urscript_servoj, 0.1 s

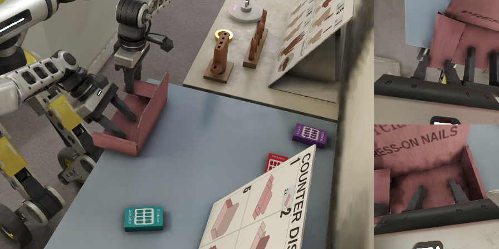R joints 103 11 -111 122 -135 75 -74, 414 43 17, 68 22 -70, 31 -95 0, 56. L joints 90 45 -78 119 100 -100 93, 353 148 59, -6 -1 -100, 30 -95 -1, 37. Torso joints 256. Base. Camera 922 -431 753, -38 57 -73, 81 58 3
servoj([1.8053, 0.1968, -1.9326, 2.1337, -2.3644, 1.3058, -1.2857]) # right
rq_move(124) # right
servoj([1.5715, 0.7850, -1.3673, 2.0816, 1.7408, -1.7532, 1.6207]) # left
rq_move(169) # left
set_torso([0.256])
set_base([0.000, 0.000, 0.0000])

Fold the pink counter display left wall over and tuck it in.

servoj([1.7927, 0.1951, -1.9423, 2.1187, -2.3542, 1.2884, -1.2956]) # right
servoj([1.5730, 0.7940, -1.3556, 2.0786, 1.7562, -1.7533, 1.6120]) # left
rq_move(157) # left
set_base([0.000, 0.000, 0.0002])
